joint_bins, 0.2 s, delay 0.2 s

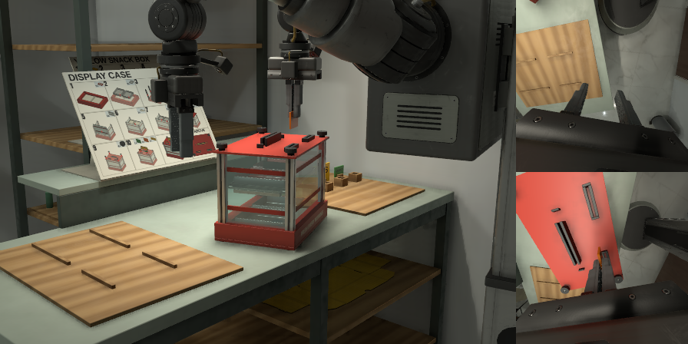R joints 123 14 -107 124 -65 22 103, 403 -90 290, 0 0 -100, -99 -14 0, 3. L joints 128 49 -119 133 -74 18 -136, 401 319 275, 0 0 -100, -80 59 0, 49. Torso joints 807. Base. Camera -217 1101 454, 50 -84 -22, -86 -51 0

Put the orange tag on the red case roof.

125 125 128 128 129 125 129 1 128 128 128 128 128 128 128 115 128 128 128 128
